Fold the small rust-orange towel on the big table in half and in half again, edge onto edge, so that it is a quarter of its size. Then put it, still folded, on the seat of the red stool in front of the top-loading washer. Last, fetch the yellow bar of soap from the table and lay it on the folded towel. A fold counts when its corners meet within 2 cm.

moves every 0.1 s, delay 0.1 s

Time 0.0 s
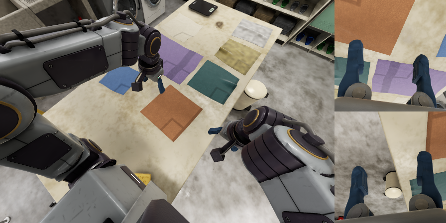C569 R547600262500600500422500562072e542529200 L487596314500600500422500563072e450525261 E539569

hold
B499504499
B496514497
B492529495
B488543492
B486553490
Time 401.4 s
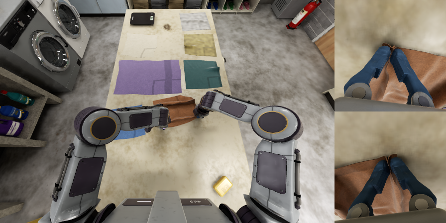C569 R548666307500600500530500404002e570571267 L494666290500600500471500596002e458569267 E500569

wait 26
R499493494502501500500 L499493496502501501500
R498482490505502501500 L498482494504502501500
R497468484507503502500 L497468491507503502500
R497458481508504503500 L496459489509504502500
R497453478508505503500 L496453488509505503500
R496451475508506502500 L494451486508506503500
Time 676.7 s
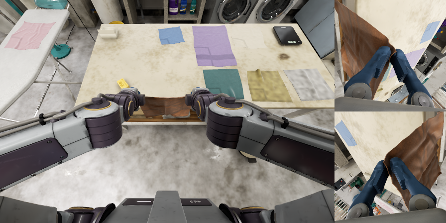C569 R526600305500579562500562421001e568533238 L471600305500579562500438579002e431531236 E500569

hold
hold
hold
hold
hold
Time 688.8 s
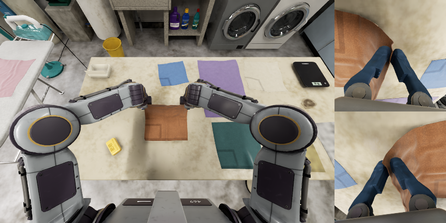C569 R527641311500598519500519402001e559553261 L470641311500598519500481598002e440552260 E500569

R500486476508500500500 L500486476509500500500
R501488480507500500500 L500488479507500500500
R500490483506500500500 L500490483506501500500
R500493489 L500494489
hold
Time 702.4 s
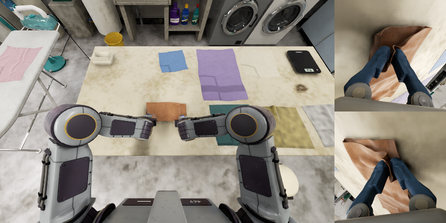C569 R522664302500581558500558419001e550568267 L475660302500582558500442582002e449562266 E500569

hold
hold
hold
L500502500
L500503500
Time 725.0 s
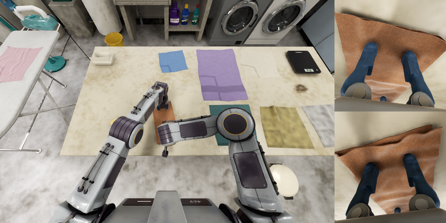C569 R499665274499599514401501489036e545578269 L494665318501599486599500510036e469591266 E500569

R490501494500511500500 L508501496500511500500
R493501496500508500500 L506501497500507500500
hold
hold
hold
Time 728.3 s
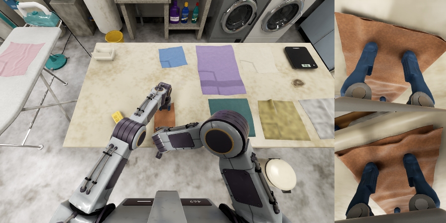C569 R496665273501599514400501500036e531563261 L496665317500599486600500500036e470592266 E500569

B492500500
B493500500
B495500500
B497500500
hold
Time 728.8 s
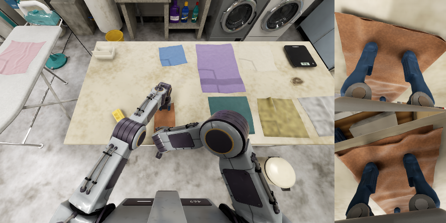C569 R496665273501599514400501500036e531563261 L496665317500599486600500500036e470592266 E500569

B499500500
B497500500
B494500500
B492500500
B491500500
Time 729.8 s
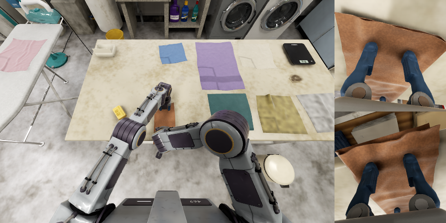C569 R496665273501599514400501500036e531563261 L496665317500599486600500500036e470592266 E500569

hold
hold
R500491499e506497501 L500491499
R500481499e512492501 L500481499
R502469501500497500500e518483499 L498469499500497500500
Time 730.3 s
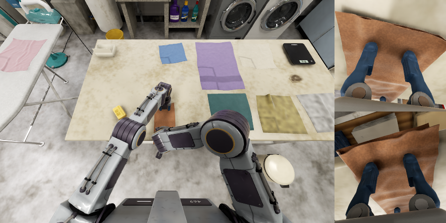C569 R496663273501599514400501500036e533562261 L496663317500599486600500500036e470589266 E500569

R505464502500493500500 L495463497500493500500
R510469502500486500500 L490468494500486500500
R514478502500481500500 L486477490500481500503
R516485503500477500500 L483485488499477500503
R517489503500476500503 L482488487499476500500
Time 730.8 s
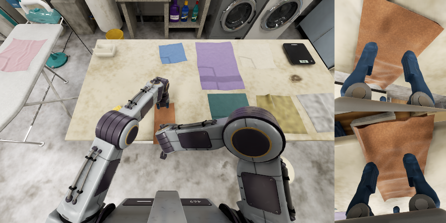C569 R501651274497599514403500478036e541554260 L492651314503599487597500522039e467572265 E500569

R518490503500476500500 L482489487499475500500
R518490503500476500500 L482489487500476500500
R518490503500476500500 L483490487500476500500
R518490503500476499500 L483490487499476500500e483476494
R518491503500476499500 L482490488499476500500
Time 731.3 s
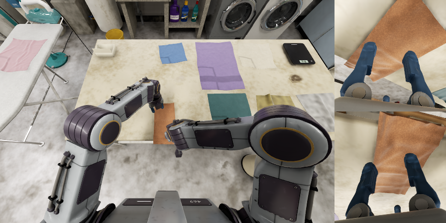C569 R507647275493599513414500449039e550549258 L485648309507599489586500551039e459561263 E500569

R517491504500476499500 L483491488500476499503
R515493508502476500500 L486493488501476498503
R513495511504476500503 L491495488502477497500
R512497515506477500500 L495496489504477496500
R511498518507477499500 L497497489505478495500
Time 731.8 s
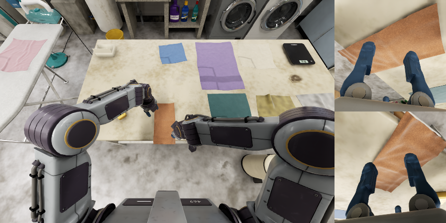C569 R514645278489599513437503423042e557546256 L480645304513599494564496577042e451553261 E500569

R510498520508478499500 L498498490506478494500
R509498520509477499500 L498499490506479494500
R509499520509478500500 L499499490506478494500
R509499520509477500500 L499498490505478494503
R509499520509478500500e513503501 L499498490505478494500
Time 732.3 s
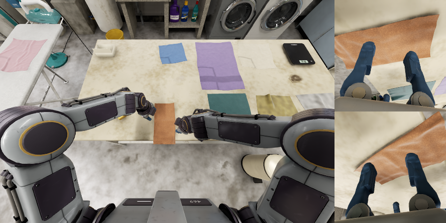C569 R517644286484597520465513407042e561545255 L480644300521597508536484592042e443548258 E500569

R509498520508478500503e513504501 L498498490505479494500
R508499518508479500500e512504501 L498499490505480494500
R507499517507481499500e510503500 L499499491505482495500
R506499514506484499500e508503500 L498500493504484496500
R505499512505487500500e507502500 L499500494503487497500
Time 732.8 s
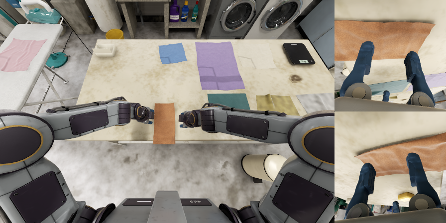C569 R521643294478594525494524403045e565547255 L479644296524594523505475597045e438545255 E500569

R504499507503491500500e505501500 L499499496502492498500
L500499498
hold
hold
L500500500500500500500
hold
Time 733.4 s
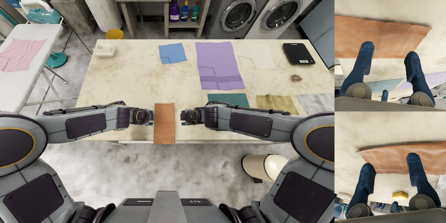C569 R522643295476594525500526403045e566547255 L479643295524594525500474597045e437545254 E500569

B497500500
B487501500
B472502500
B458502499
B447503499
B440503499
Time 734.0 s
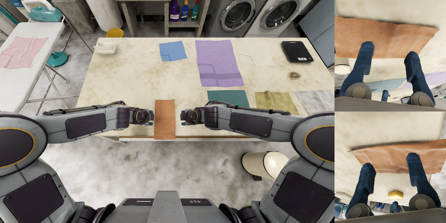C569 R522643295476594525500526403045e566547252 L479643295524594525500474597045e437545251 E500569

B436504500
B437504499
B441503499
B449503499
B460502500
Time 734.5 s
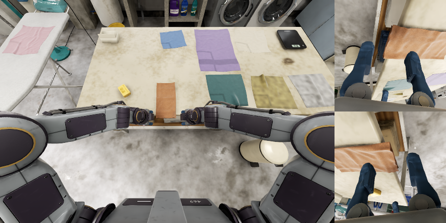C569 R522643295476594525500526403045e566547253 L479643295524594525500474597045e437545252 E500569

L500500502 B474502500
B488501500
hold
hold
hold
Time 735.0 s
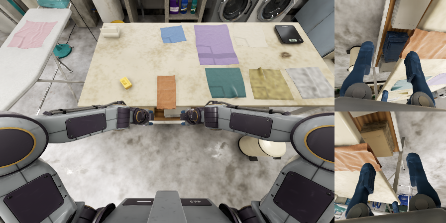C569 R522643295476594525500526403045e566547255 L479643295524594525500474597045e437545255 E500569

hold
hold
hold
R498503502505500500504 L502503502505500500505
R495507504510500500500 L504507504510500500500
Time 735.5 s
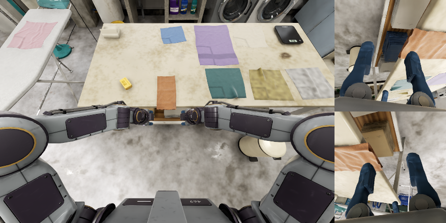C569 R521644296476593527500528404048e566547255 L479644296524593527500472596045e438545255 E500569

R493512507516500500500 L507512506515500500500
R491515508519500500500 L508514508519500500500
R490516509522500500500 L509516509522500500500
R490516509523500500500 L509516510523500500500
R490516509524500500500 L510516509524500500500
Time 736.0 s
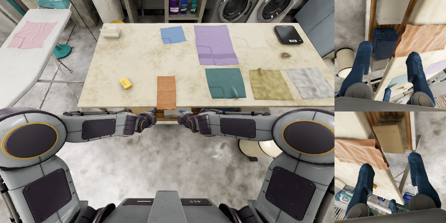C569 R517650299476582552500553415049e560551259 L482650299524582552500447585050e444549258 E500569

R490516510524500500500 L510516509524500500500
R489516510524500500500 L510516509524500500500
R489516509524500501500 L510516509524500500500
R490517510524500501500e475539515 L509516510524500500500
R491517511524500500500 L508517511524500500500
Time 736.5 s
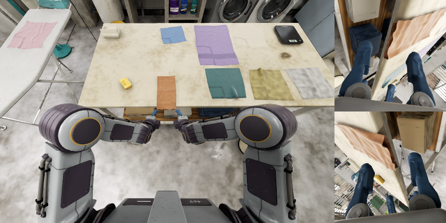C569 R513657304476561576500578437049e549563266 L486657303524561576500422563050e455561264 E500569

R494518512524500500500 L507518512524500500500
R495519513524500500500 L505519514524500500500
R497519513522500500500 L503518513522500500500
R498518512520500500500 L502517512520500500500
R498515510517500500500 L500515510517500500500
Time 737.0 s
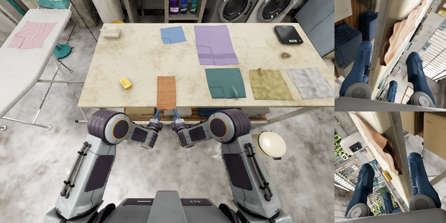C569 R512664309476537590500592462049e541581269 L488663308524537590500408539050e461581269 E500569

R499512508514500500500 L500513509514500500500
R499508505510500500500 L500508505510500500500
L500504503
R500501501
hold
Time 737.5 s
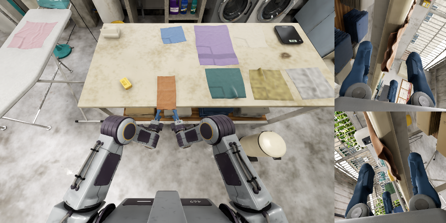C569 R511667311476525594500597474049e539590269 L488667311524525594500403526050e462590269 E500569

hold
hold
R499500505502500500497 L500501505502500500496
R497500510504500500500 L500501510504500500500
R495500516506500500500 L500500516506500500500
R494500518507500500500 L500500518508500500500
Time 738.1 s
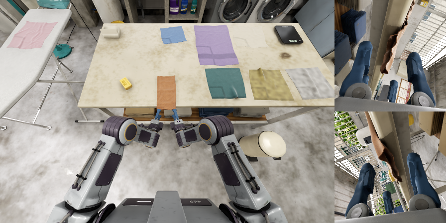C569 R510667314476520595500598479046e538591268 L488667314524521595500402521050e464591268 E500569

R494500519508500500500 L500500519508500500500
R495500517507500500500 L500500517507500500500
R496500515506500500500 L500500515506500500500
R496500512505499500500 L500500512505500500500
R497500508 L500500508
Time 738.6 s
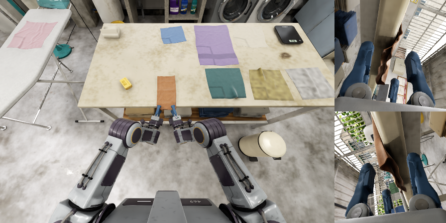C569 R508667320476512596500599487046e534596267 L488667320524512596500401512046e466596267 E500569

hold
hold
R500500500500500500479 L500500500500500500479
hold
hold
hold
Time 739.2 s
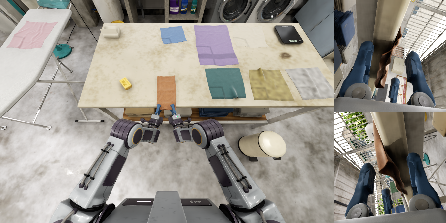C569 R508667321475511596500599489041e533596266 L488667321524511596500401511044e467596267 E500569

hold
hold
R500500500500500500475 L500500500500500500475
hold
hold
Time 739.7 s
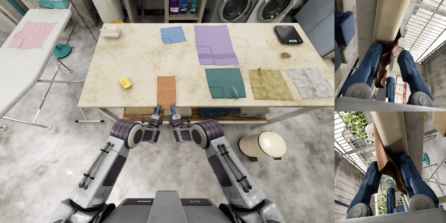C569 R508667321475511596500599489018e533596266 L488667321524511596500401511017e467596267 E500569

hold
hold
hold
hold
hold
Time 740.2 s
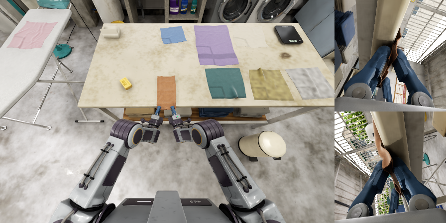C569 R508667321475511596500599489002e533596266 L488667321524511596500401511002e467596267 E500569

hold
hold
hold
hold
R501500501 L500500501
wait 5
L499500500
hold
hold
hold
hold
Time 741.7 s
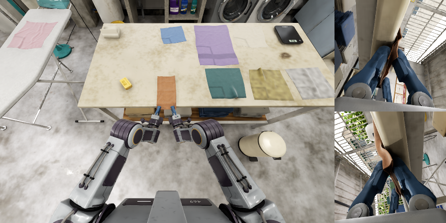C569 R508667322475511596500599489002e533596266 L488667321524511596500401511002e467596267 E500569

hold
hold
hold
hold
hold
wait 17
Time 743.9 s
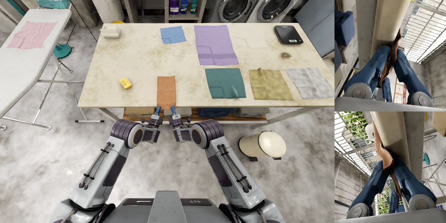C569 R508667322475511596500599489002e533596266 L488667321524511596500401511002e467596267 E500569

hold
hold
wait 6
R500496498497501500500 L500495498497499500500
R500490496493501500500 L500489496493499500500
R500481495489501500500 L500481495489499500500
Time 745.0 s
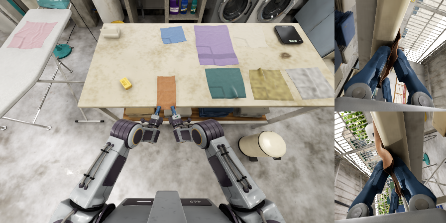C569 R508666321475512596500599487002e534594267 L488666321524512596500401513002e466594267 E500569

R500474496487501500500 L499474496487500500500e492453503
R500468497486500500500 L499469497486500500500e487447501
R500465498485500500500e513446498 L499465498485500500500e482443498
R500463499484500500500 L500463499484500499500e484440492
R501462500484500500500 L501462499484500500500e486441487
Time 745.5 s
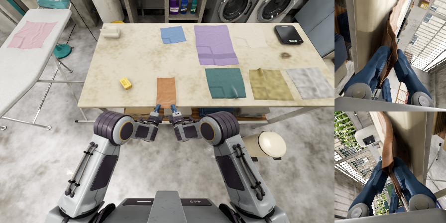C569 R508653319476532592500594467002e539574267 L488653320523532592499406533002e461573267 E500569

R501462499484500500500 L501462499484500500500e488444483
R500462499484500500500 L500462499484500500500e486447480
R500462498484500500500 L500462498484500500500
R500462499484500500500 L499462498484500500500
R500461498485500500500 L500461498485501500500
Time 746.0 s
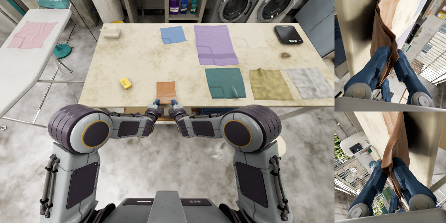C569 R508640319476549584500586449002e545554261 L488640319523549584499414551002e455553260 E500569

R500461498486499500500 L500461498486501500500
R500461498488499500500 L500461499488500500500
R500461499489500500500 L500461498489500500500
R500461499491500499500 L499461498491500500500
R500461498491500499500 L499461498492500500500
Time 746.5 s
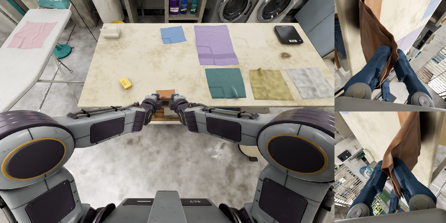C569 R508624318476563573500576435002e551542252 L488624318523564573499425566002e449540250 E500569

R500461497492500500500e514482481 L499461498492500500500
R500461496491500500500 L500462496491500500500
R501464490492500500500 L500465490492500500500
R501468484492500500500 L500469484492500500500
R500475479493500500500 L500475479493500500500
